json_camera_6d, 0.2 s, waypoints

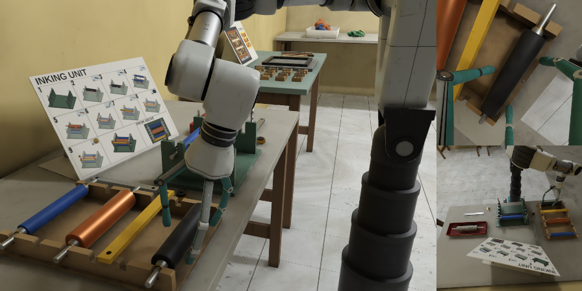R -61 160 708, -29 85 45, 90 40 -18, 104, tips 0 -38 200, 60 34 200, -60 34 200. Camera 457, 0 -93 -37
{"arm": {"position": [-0.061, 0.160, 0.708], "rotation": [0.328, -0.351, 0.877, 0.900, 0.398, -0.178], "gripper": 0.104, "thumb": [0.000, -0.038, 0.200], "index": [0.060, 0.034, 0.200], "middle": [-0.060, 0.034, 0.200]}}

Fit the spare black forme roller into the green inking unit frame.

{"arm": {"position": [-0.066, 0.174, 0.716], "rotation": [0.329, -0.349, 0.878, 0.900, 0.399, -0.178], "gripper": 0.104, "thumb": [0.000, -0.037, 0.200], "index": [0.060, 0.034, 0.200], "middle": [-0.059, 0.034, 0.199]}}
